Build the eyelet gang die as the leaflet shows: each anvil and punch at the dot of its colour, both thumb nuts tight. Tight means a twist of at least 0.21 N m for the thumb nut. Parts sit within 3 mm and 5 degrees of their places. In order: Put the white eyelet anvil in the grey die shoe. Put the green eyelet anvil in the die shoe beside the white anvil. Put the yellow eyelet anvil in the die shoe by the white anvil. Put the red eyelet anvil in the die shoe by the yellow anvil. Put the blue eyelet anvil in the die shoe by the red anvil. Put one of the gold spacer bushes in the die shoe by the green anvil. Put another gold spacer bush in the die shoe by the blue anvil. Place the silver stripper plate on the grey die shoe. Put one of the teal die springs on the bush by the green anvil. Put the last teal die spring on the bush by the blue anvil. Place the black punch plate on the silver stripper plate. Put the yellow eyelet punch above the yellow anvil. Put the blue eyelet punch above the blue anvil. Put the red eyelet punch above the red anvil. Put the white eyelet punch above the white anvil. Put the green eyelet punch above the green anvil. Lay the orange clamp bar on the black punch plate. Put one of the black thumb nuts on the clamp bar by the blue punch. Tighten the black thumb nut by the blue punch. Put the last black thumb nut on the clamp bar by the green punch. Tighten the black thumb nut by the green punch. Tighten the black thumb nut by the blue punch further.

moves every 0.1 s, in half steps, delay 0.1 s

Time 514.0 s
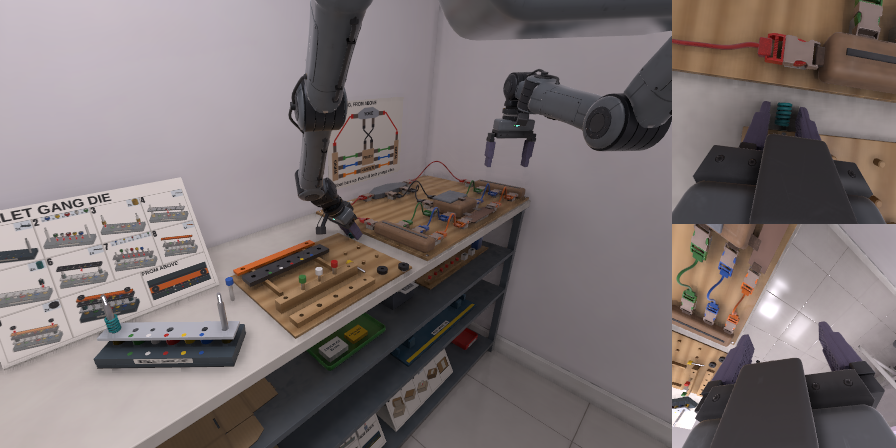C524 R623562491500600499600500493094e625521401 L511621500544582537564500423038e490512420

hold
hold
hold
hold
hold
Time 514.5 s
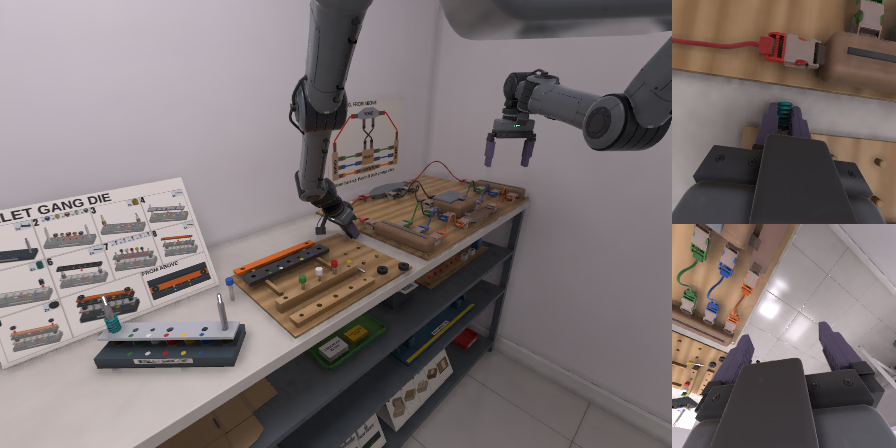C524 R623562491500600499600500493094e625521401 L510622500544582537564500423019e490512420

hold
L490484503502498502500e490530463
L492468497500500500500
L504452484
L496436484498500500500
L484430479498500504500
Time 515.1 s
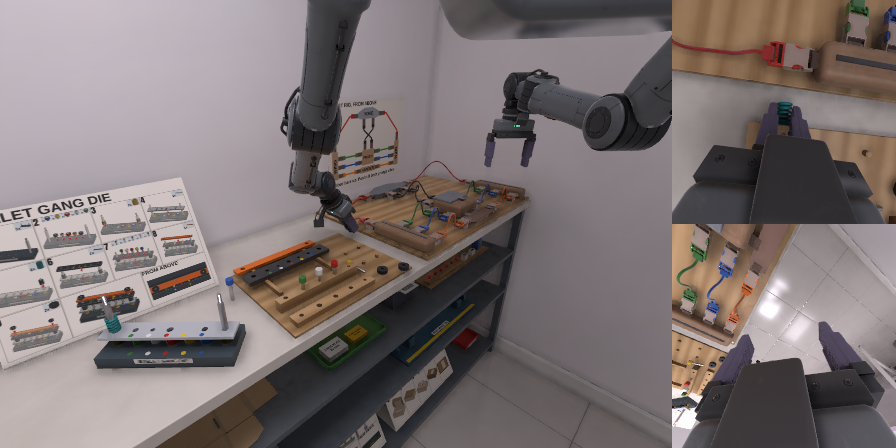C524 R624562491500600499600500493094e625521401 L509613499543583536564500423019e487521409

L470440461491500511500
L460454441486500517500
L451470432482500522500
L449480427478500524500
L447480429478500524500
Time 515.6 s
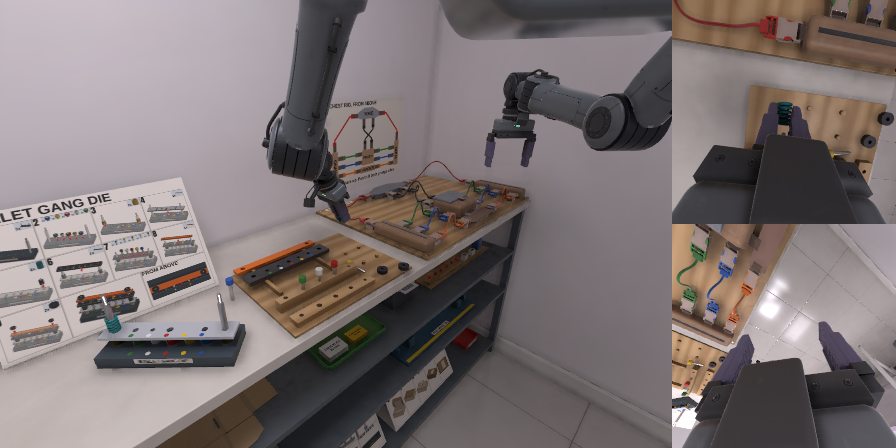C524 R623562491500600499600500493094e625521401 L500600484530592526564501424019e481528391

L447480431478500524500
L449478428478500524500
L454476436480500524500e468488501
L469478465488502519500e416458520
L473488472489502511500e386434529
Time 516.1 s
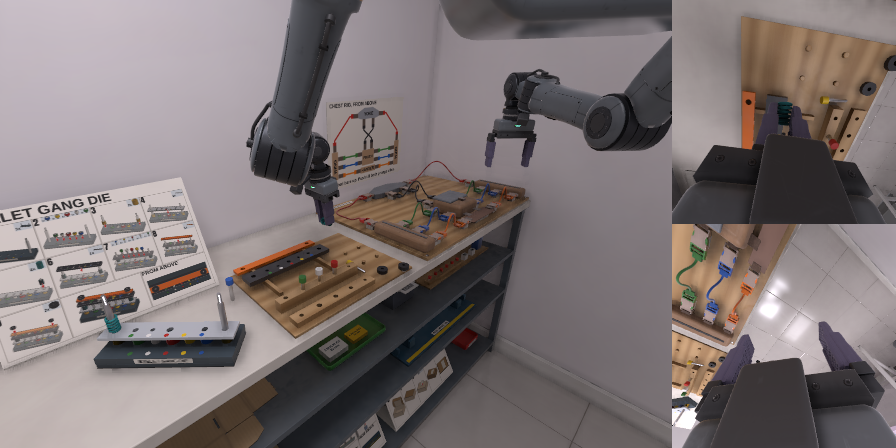C524 R624562491500600499600500493094e625521401 L488594466509599510564502423019e475528386

L473498464489500507500e414442522
L477496466491498507500e453462513
L484492477493498507500e465468515
L480490480493500509500e460458522
L472488460487500513500e445434533
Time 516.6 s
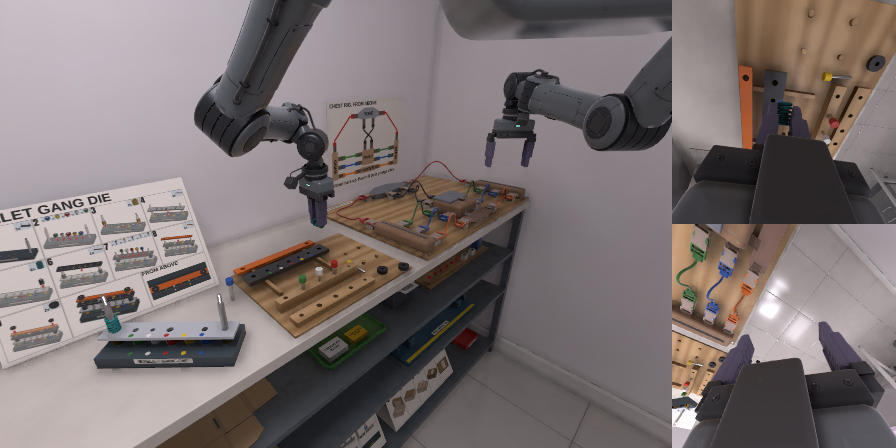C524 R624562491500600499600500493094e625521401 L483592459501600502564501423019e455515390

L464482443484500520500e440414546
L455480432480500522500e446408549
L453480426480500522500e460410546
L452480420480500522500e474418543
L452482414478500524500e484428540
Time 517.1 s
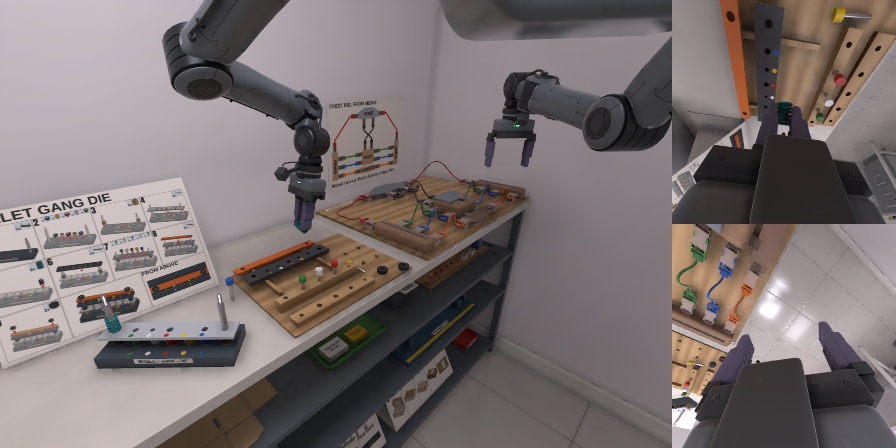C524 R623562491500600499600500493094e625522401 L472588441482597487564501423019e441494401

L451488410478498524500e493442535
L453490410480498522500e499454528
L455490412482500522500e502464526
L457490412482502522500e509472527
L460492413480502522500e515480529
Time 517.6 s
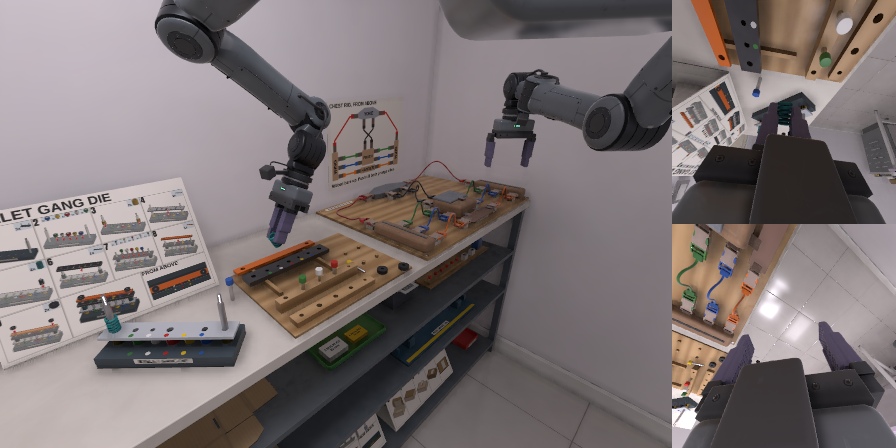C524 R623562491500600499600500493094e625521401 L459585416462587469564501423019e439478409

L462492415480500522500e521490530
L462492415482500522500e521498528
L462490413482500522500e523502526
L460488413480500522500e524510522
L460488413482500522500e524516518
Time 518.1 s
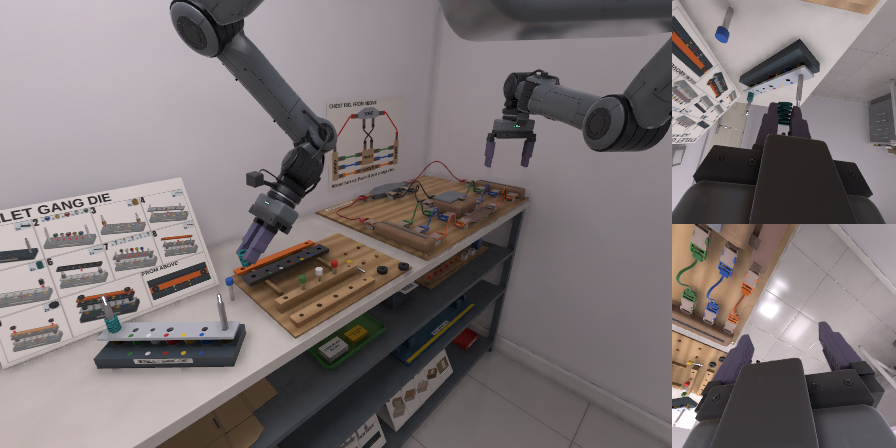C524 R623562491500600499600500493094e625522401 L448582392445571455564501423019e443476416

L465496423484500520500e526522516
L474510440487500515500
L485522465493500509500
L494526482
L498520496
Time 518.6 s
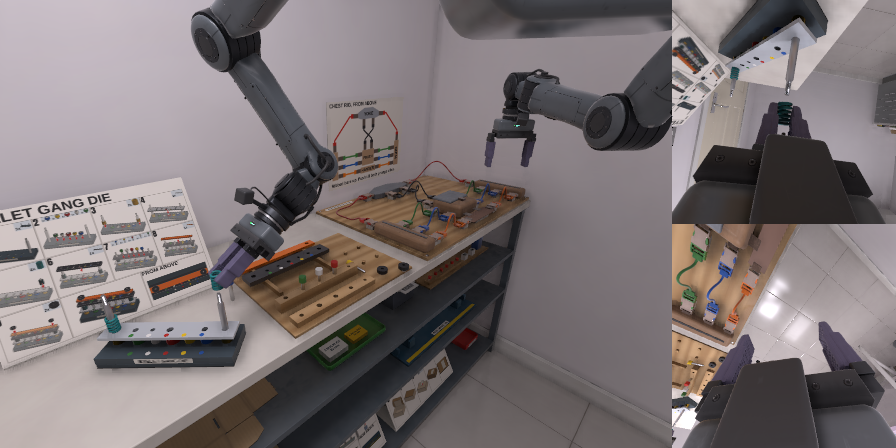C524 R623562491500600499600500493094e625521401 L441585375436557448564501423019e450483419

hold
hold
hold
L500504500
L500510500e509504507
L500514500
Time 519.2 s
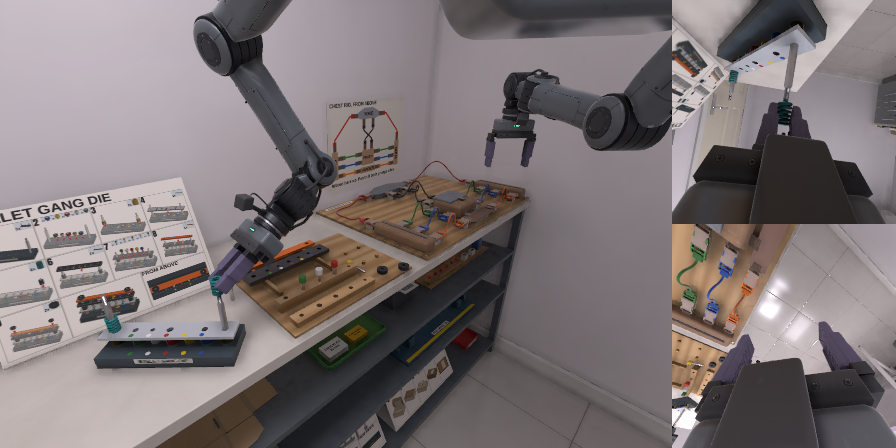C524 R623562491500600499600500493094e625521401 L441586376436557448564501423019e450484419

L500516502
L500516500
L500516500
L500514500
L500512500
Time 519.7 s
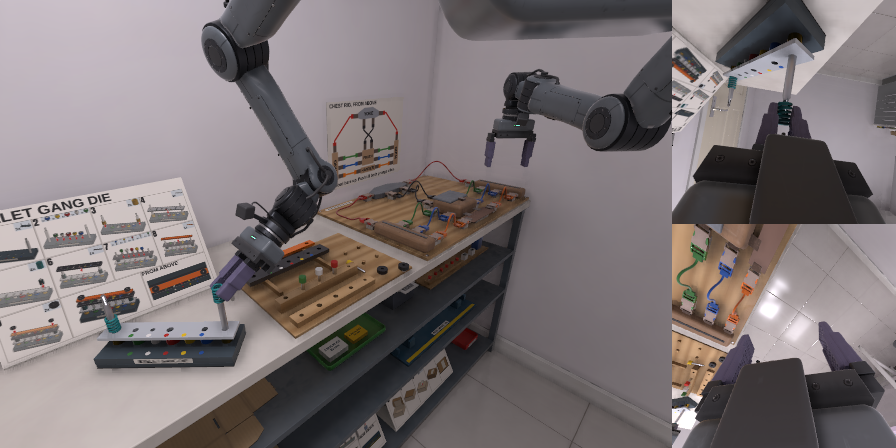C524 R623562491500600499600500493094e625522401 L441591376436557448564501423019e453487420

L500514500
L502514500
hold
L500502502
hold
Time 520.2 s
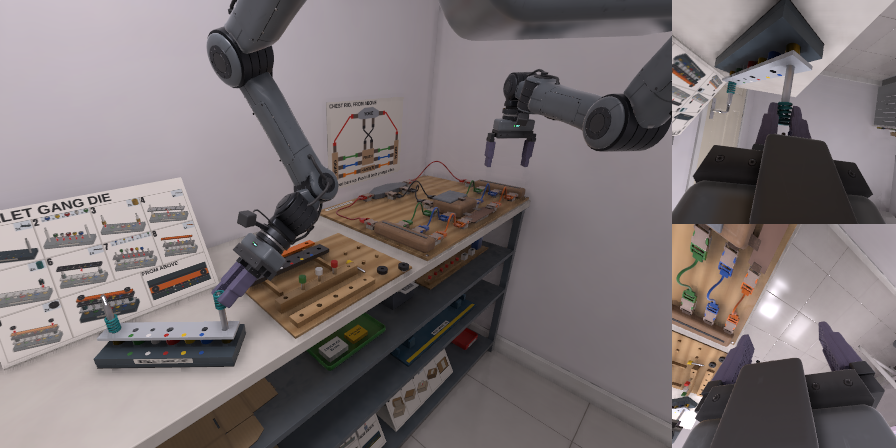C524 R623562491500600499600500493094e625522401 L441594376436557448564501423019e454490420

L500500500
L500502500
L500510500
L500518500
L500524500
L500526500
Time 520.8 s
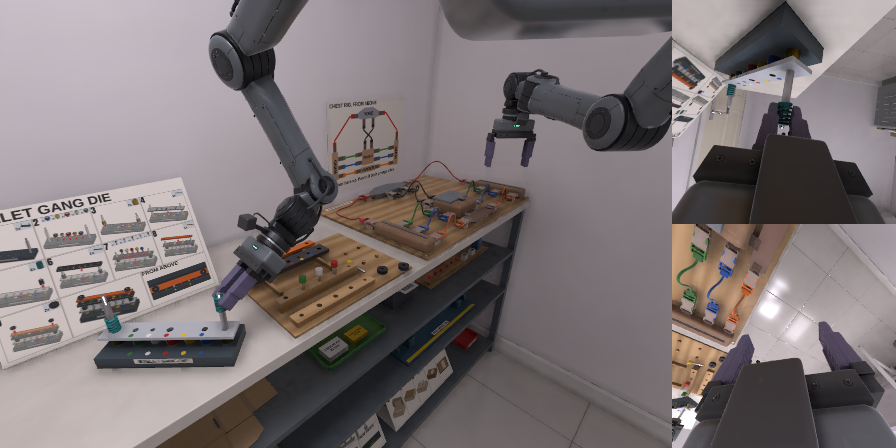C524 R623562491500600499600500493094e625522401 L441596376436557448564501423019e455491419

L500528500
L500530500
L502526500
L502522500
L500518500e501514490
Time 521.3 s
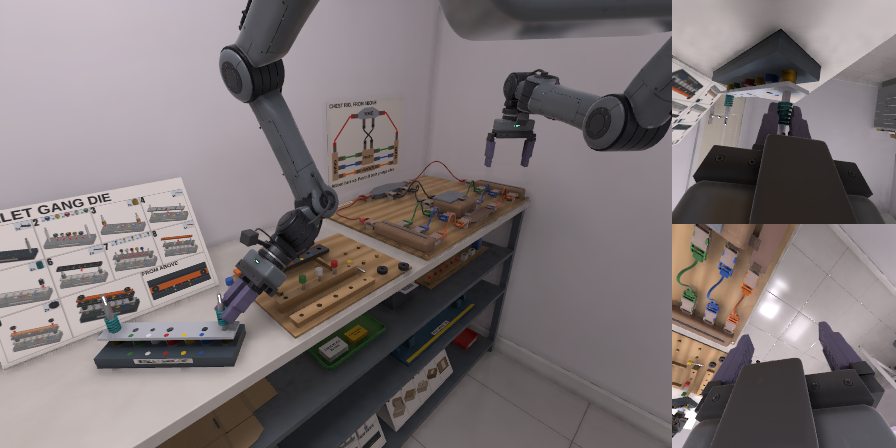C524 R623562491500600499600500493094e625522401 L441604376436557448564501423019e460498418

L500514500
L500508500
L500506502
hold
hold
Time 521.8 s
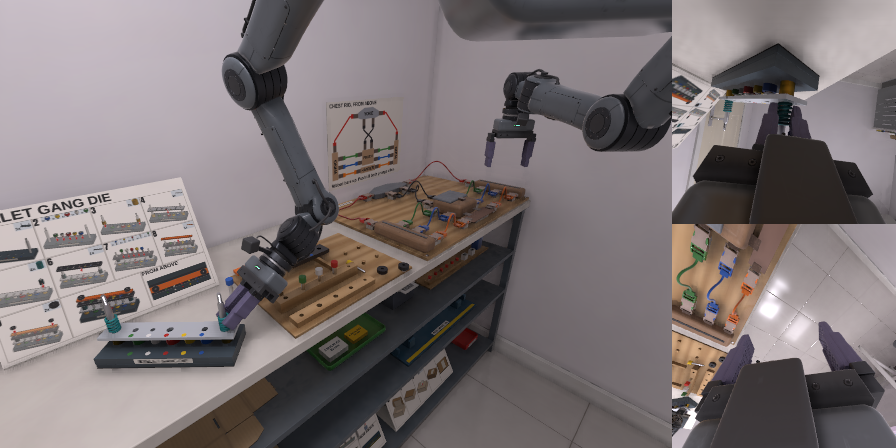C524 R623562491500600499600500493094e625522401 L441607376436557448564501423019e460499417

L500504500502500500535
hold
hold
hold
hold
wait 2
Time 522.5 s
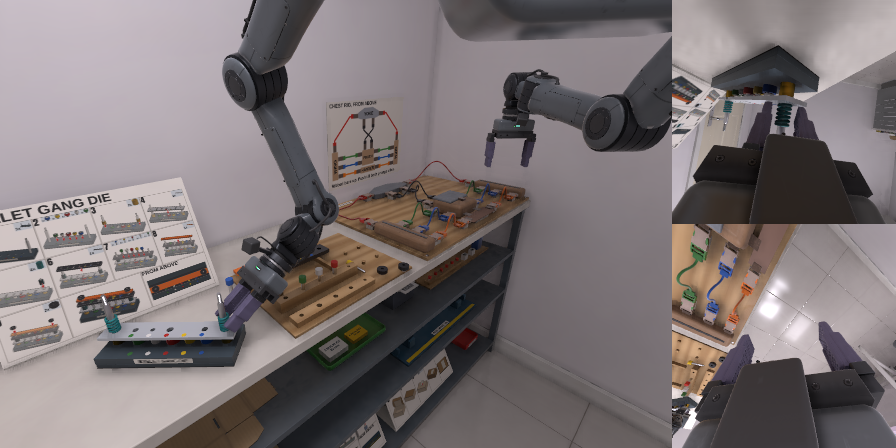C524 R623562491500600499600500493094e625522401 L441608376436557448564501423041e460500417

hold
hold
hold
L513488511
L526476524
L538468539502500498500
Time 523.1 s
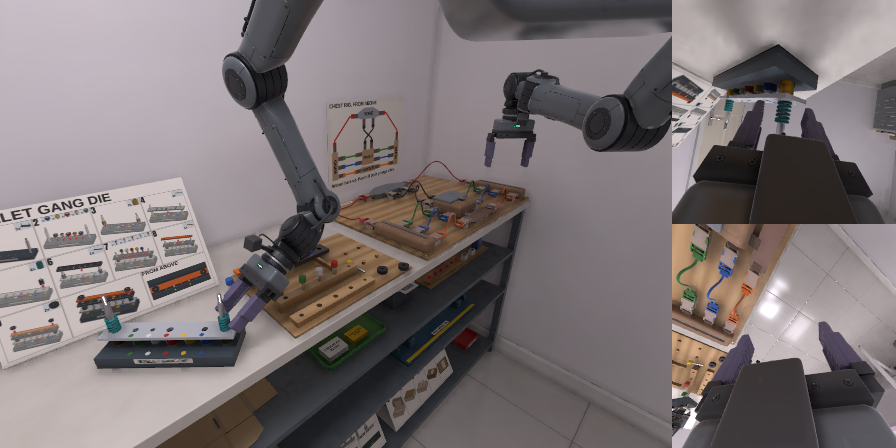C524 R623562491500600499600500493094e625522401 L443606377437557448564501423054e460499418

L541466548503500494500
L530476563509500487500
L519488575516500480500
L512494579518498478500
L510496579518498478500
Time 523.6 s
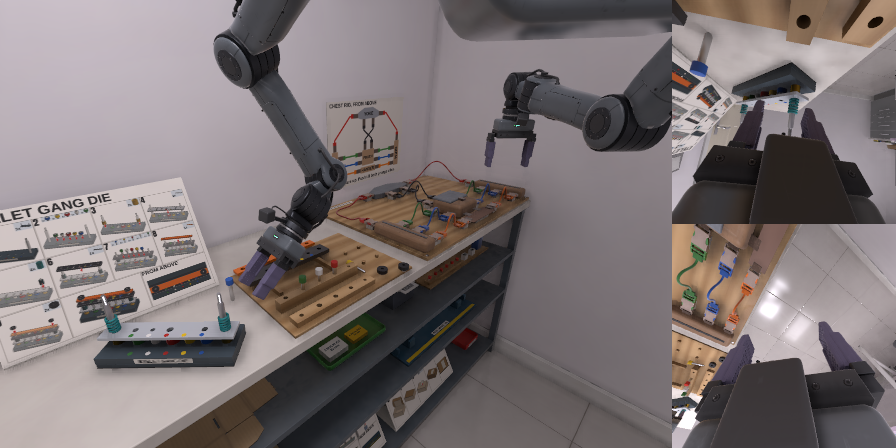C524 R623562491500600499600500493094e625522401 L451599394444569454564501423054e457489422

L510498579520500476500
L507496578520500476500
L509494577520498478500e460468476
L511494577520498478500
L511498575520500476500
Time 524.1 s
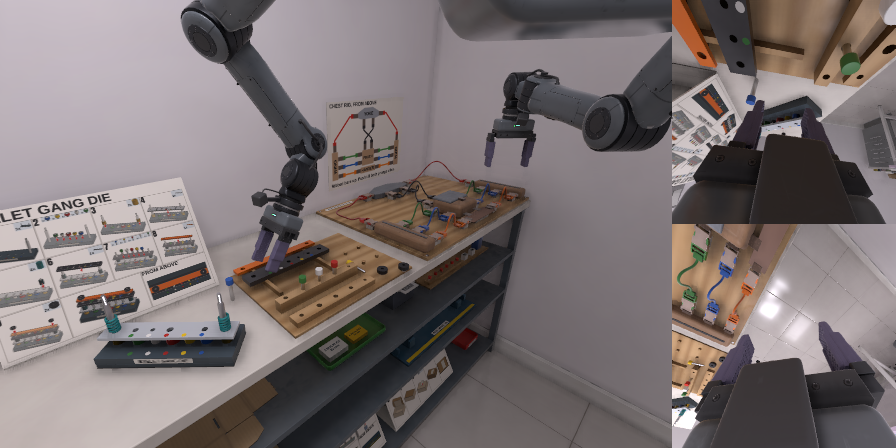C524 R623562491500600499600500493094e625522401 L454598418463588469565501424054e444477417

L515500573520500476500
L518504565520498478500
L518508561520498478500
L517510557520498478500
L519510556520498476500
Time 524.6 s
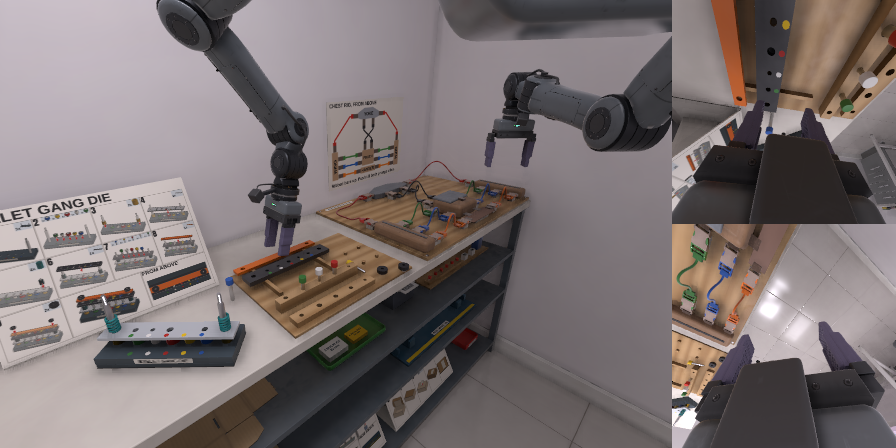C524 R623562491500600499600500493094e625522401 L458599434481597485566501425054e439473413

L517514555520500476500
L515520551520500478500
L509534535513498487500
L504546516505500493500
L505542506504500496500e517522512
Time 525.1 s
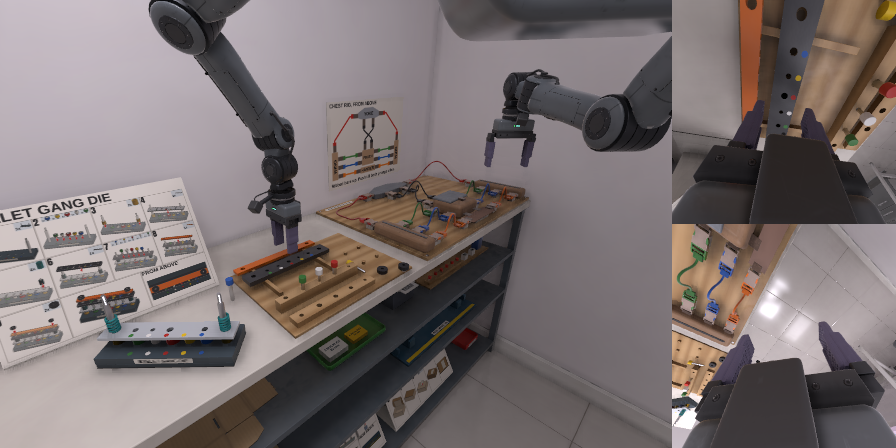C524 R623562491500600499600500493094e625522401 L462606447498600499567500426054e438475410

L500530500
L500514500
hold
L500500500
hold
L500502500
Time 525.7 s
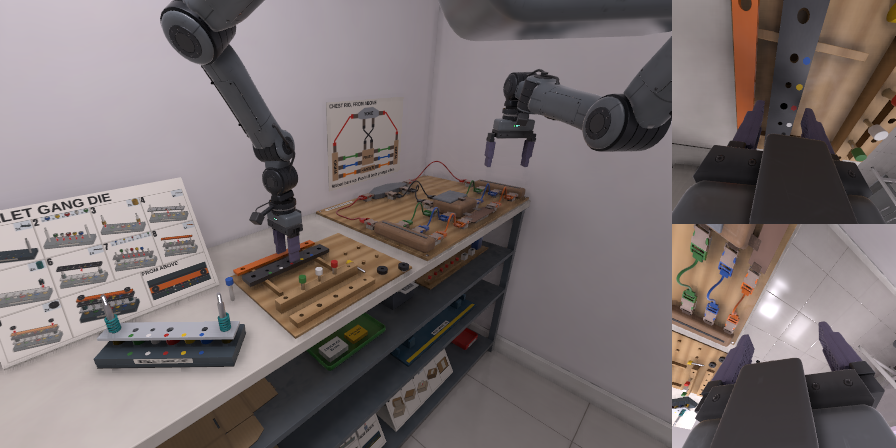C524 R623562491500600499600500493094e625522401 L462611447500600500567500426054e440479411

L500510500
L500520498
L500528498
L500530500
L500524502
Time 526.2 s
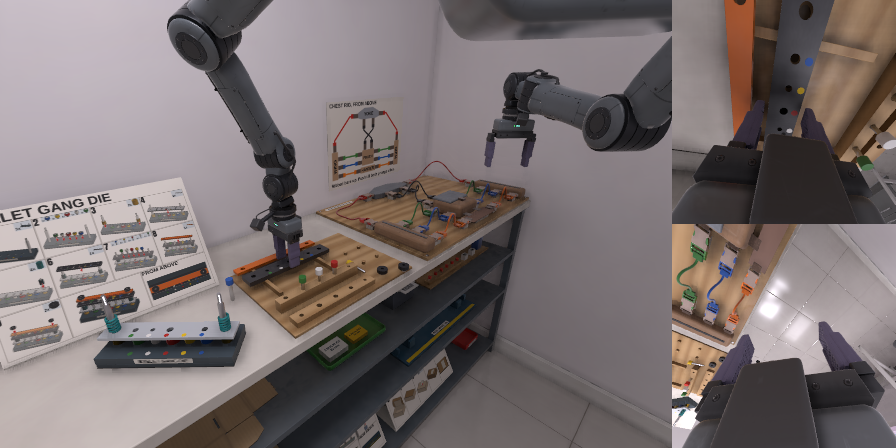C524 R623562491500600499600500493094e625522401 L462616447500600500567500426054e442482412

L500516500
L500508498
hold
L500500500
hold
L500500500500500500460
L500500500500500500460
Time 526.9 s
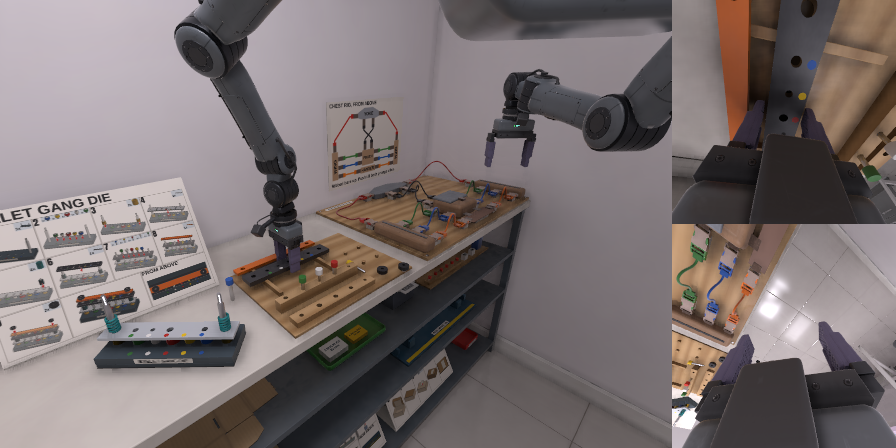C524 R623562491500600499600500493094e625522401 L462619447500600500567500426054e444485413

L500500500500500500460
L500500500500500500460
L500500500500500500490
L500500500500500500490
L500500500500500500490
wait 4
L502482500
L502458500
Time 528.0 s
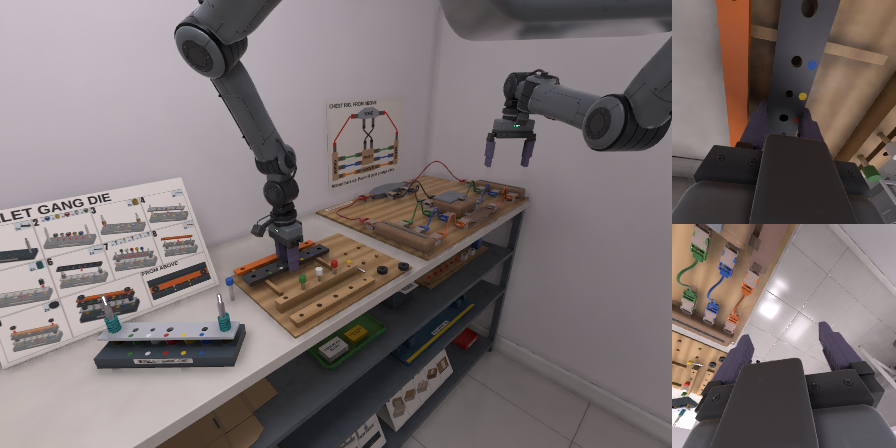C524 R623562491500600499600500493094e625522401 L462619447500600500567500426044e444485413

L498432500500502500500
L497414494e460442480
L497408486500504500500
L494408478500508500500
L485416465498512500500
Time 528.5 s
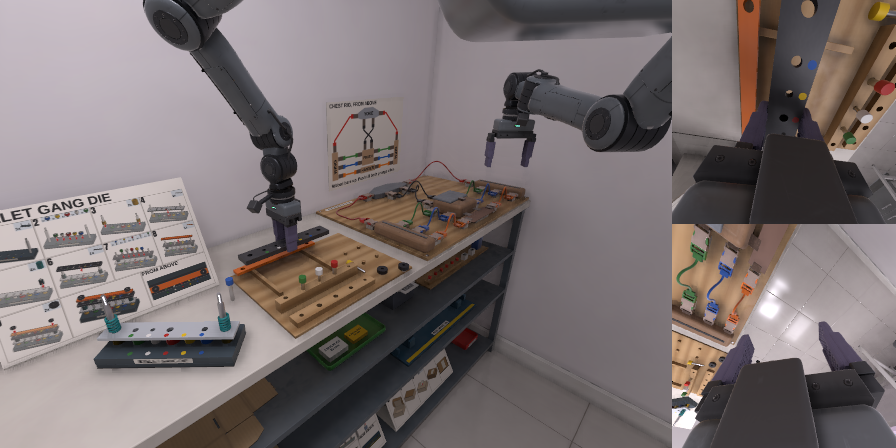C524 R623562491500600499600500493094e625522401 L462601445499600501566501424044e435472407

L476428456498514500500
L462454441500518500500
L451478430500520500500
L446492423500520500500
L445498427500522500500
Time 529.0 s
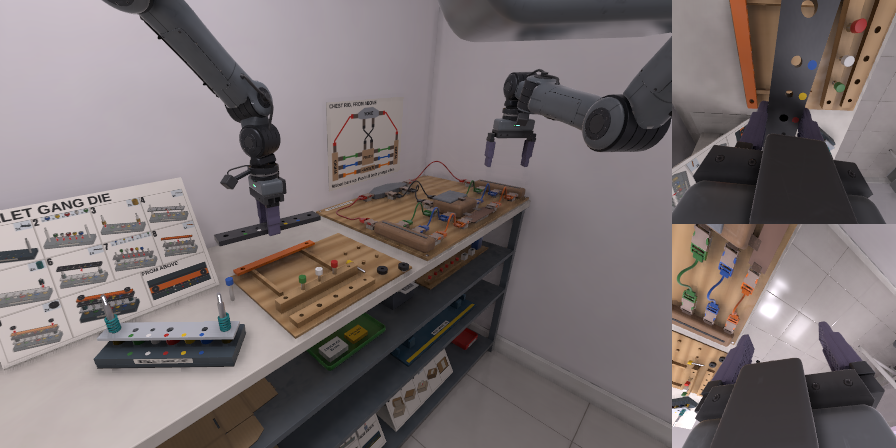C524 R623562491500600499600500493094e625522401 L454585431499600500553501415044e424462388

L445500425500522500500
L445498425500520500500
L446494421500520500500
L446494423500522500500
L442496423498522500500
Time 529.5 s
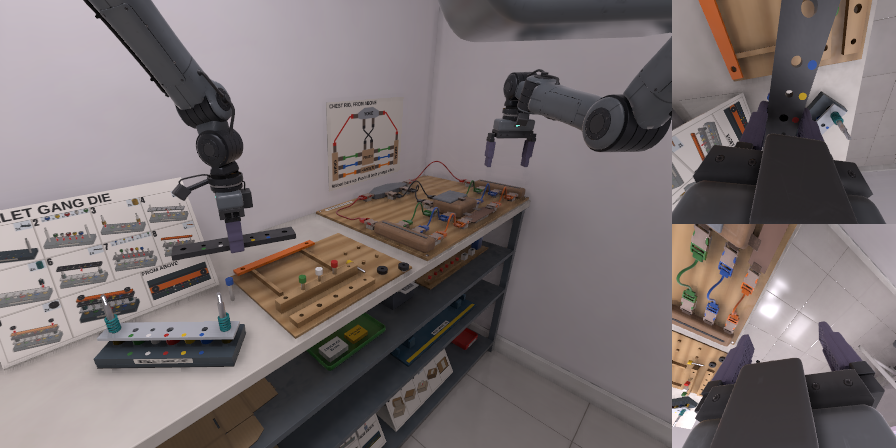C524 R623562491500600499600500493094e625522401 L439584410500600501535501406044e419456367

Re500498500 L443498425500522500500e502480436
L445496425500520500500
L446494423500520500500
L446494423500522502500
L447496429500522502500e508480457
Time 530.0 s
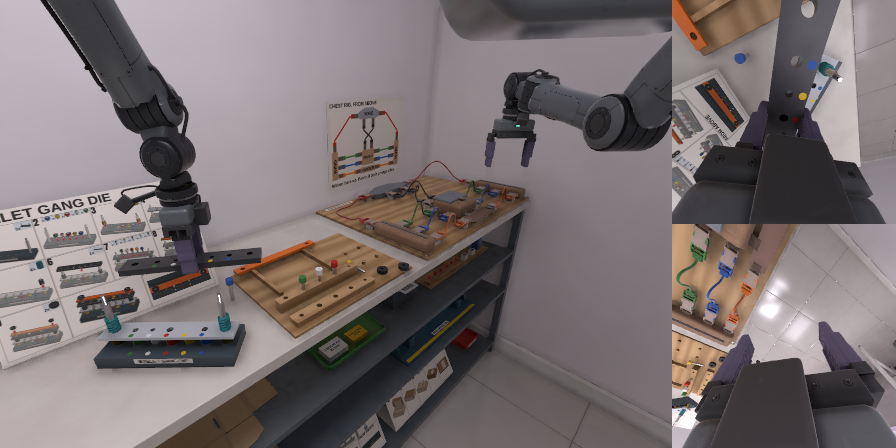C524 R624562491500600499600500493094e625522401 L422584387500600500512500401044e420448348

L458506444500516500500
L472516462500510500500
L486524481500506500500e495504531
L495526494
L500516502
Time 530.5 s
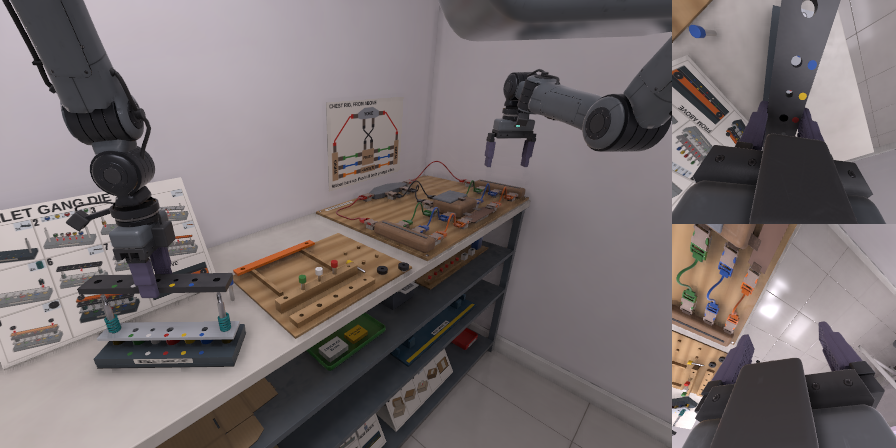C524 R624562491500600499600500493094e625522401 L414587376500600501501501400044e420447348

hold
hold
hold
L498500500
L496502502e497500514
L498506502
